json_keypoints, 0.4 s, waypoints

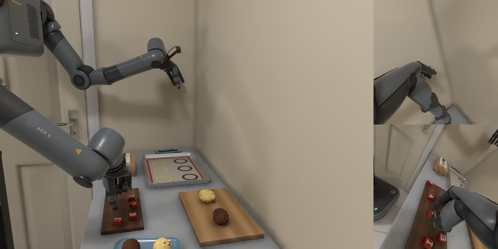R 428 -254 51, 1 0 -100, 13 99 0, 5, tips 16 30 124, 25 60 126, 6 44 70, -13 40 62. L 659 322 353, 41 7 -91, -17 -97 -15, 96, tips 17 13 122, 29 -106 123, 6 -107 125, -18 -107 121. Camera 548 -963 418, 11 97 -20, 99 -11 1
{"right": {"points": [427.7, -254.5, 170.8, 426.6, -266.8, 50.8, 430.0, -241.8, 50.9], "thumb": [15.7, 30.2, 123.7], "index": [24.6, 60.0, 125.7], "middle": [5.6, 43.9, 70.3], "ring": [-13.2, 40.4, 61.9]}, "left": {"points": [609.8, 313.5, 462.2, 648.8, 265.7, 344.0, 668.3, 378.7, 361.7], "thumb": [16.9, 12.7, 122.0], "index": [29.1, -106.0, 123.5], "middle": [5.6, -106.9, 124.6], "ring": [-18.0, -107.0, 121.0]}}

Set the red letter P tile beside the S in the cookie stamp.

{"right": {"points": [402.0, -190.3, 227.7, 418.1, -194.5, 108.5, 426.3, -176.4, 110.6], "thumb": [17.4, 38.3, 121.9], "index": [23.6, 51.5, 122.9], "middle": [5.6, 43.9, 66.1], "ring": [-13.2, 40.9, 58.3]}, "left": {"points": [609.3, 314.9, 462.6, 647.9, 265.7, 344.9, 668.1, 378.7, 361.4], "thumb": [16.8, 12.6, 122.0], "index": [29.1, -105.9, 123.5]}}
